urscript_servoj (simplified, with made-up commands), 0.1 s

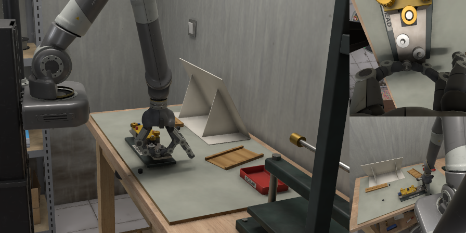R joints 2 28 -2 140 4 13 -13, 400 -24 57, 1 1 -100, 100 -4 1, 17, tips 0 -23 158, 30 114 166, 0 17 160, -30 113 167. Torso joints 883. Base. Camera 54 -1498 707, 25 91 -32, 97 -25 3
servoj([0.0362, 0.4938, -0.0423, 2.4394, 0.0779, 0.2344, -0.2227])
rq_move(227)
set_thumb([0.000, -0.023, 0.158])
set_index([0.030, 0.114, 0.166])
set_middle([0.000, 0.017, 0.160])
set_ring([-0.030, 0.113, 0.167])
set_torso([0.883])
set_base([0.000, 0.000, 0.0000])

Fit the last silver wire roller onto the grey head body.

servoj([0.0370, 0.4949, -0.0416, 2.4393, 0.0785, 0.2327, -0.2226])
rq_move(222)
set_thumb([0.000, -0.025, 0.158])
set_index([0.030, 0.113, 0.166])
set_middle([0.000, 0.019, 0.160])
set_ring([-0.030, 0.112, 0.167])
